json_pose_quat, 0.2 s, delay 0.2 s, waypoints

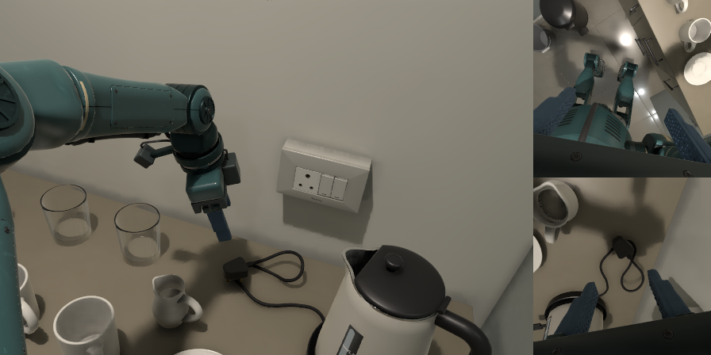R 494 -524 169, -1 -28 -96, 92 -37 10, 62. L 283 -53 459, 0 0 -100, 0 -100 0, 110. Camera 13 -308 640, 69 -41 -59, -46 -89 9
{"right": {"position": [0.494, -0.524, 0.169], "rotation": [0.115, 0.824, 0.549, -0.085], "gripper": 0.062}, "left": {"position": [0.283, -0.053, 0.459], "rotation": [0.001, 1.000, 0.001, 0.001], "gripper": 0.110}}

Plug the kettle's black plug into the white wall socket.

{"right": {"position": [0.500, -0.538, 0.109], "rotation": [0.105, 0.709, 0.689, -0.107]}, "left": {"position": [0.284, -0.053, 0.459]}}
